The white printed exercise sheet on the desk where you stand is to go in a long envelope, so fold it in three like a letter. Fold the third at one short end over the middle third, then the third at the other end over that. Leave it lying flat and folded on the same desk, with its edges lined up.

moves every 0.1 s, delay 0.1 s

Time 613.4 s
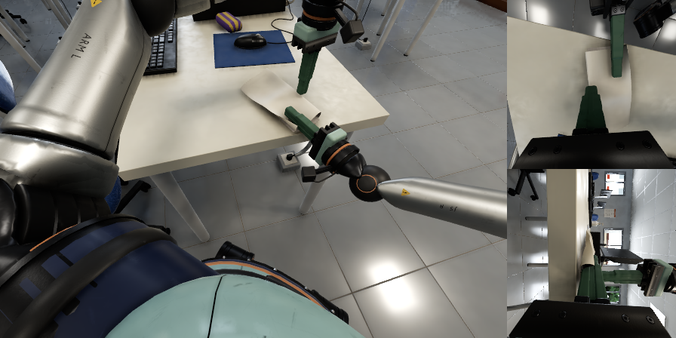C556 R521586348446500584506400503000e605558257 L529580358500600500416500446000e463527332

R501502500
hold
R500501500
hold
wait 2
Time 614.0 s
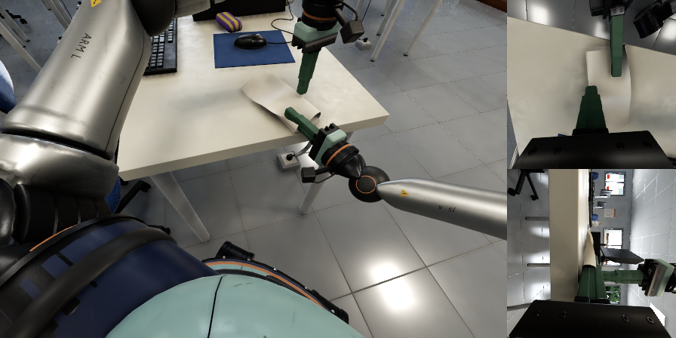C556 R521586348446500584506400503000e605558257 L529580358500600500416500446000e463527332

R500502500 L506501489
L513501478
L518502471
L518505470
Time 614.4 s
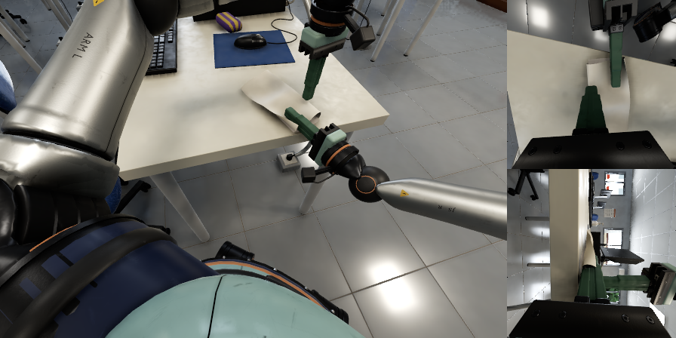C556 R521586348446500584506400503000e605558257 L534581350500600500416500446000e466527332

L512514479
L506523491
L501519498
L500516498
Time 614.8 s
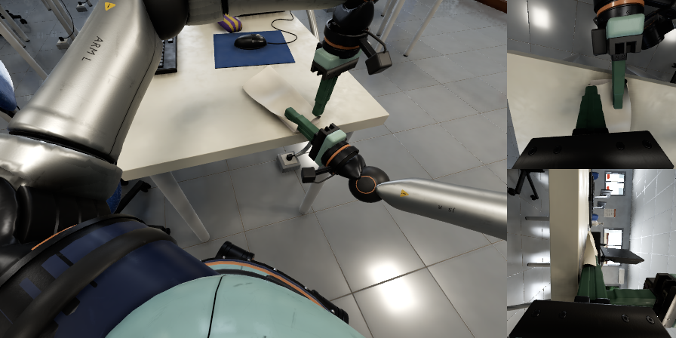C556 R521586348446500584506400503000e605558257 L537587345500600500416500445000e468529332

L499511499
L499507500
L499505500
hold
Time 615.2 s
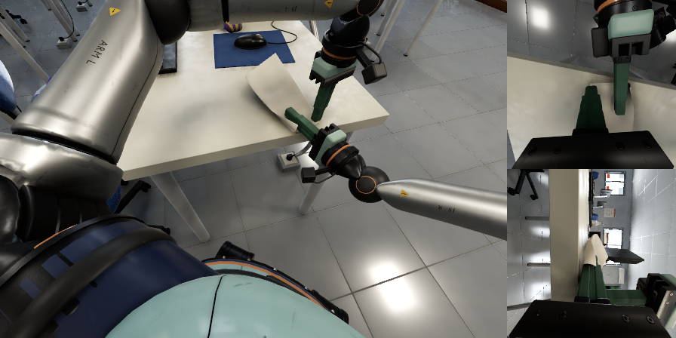C556 R522586348446500584506400503000e605558257 L537589344500600500416500445000e468530332

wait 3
L499506500
L499507499
L499508499
L499506500
L499500500
L499493500
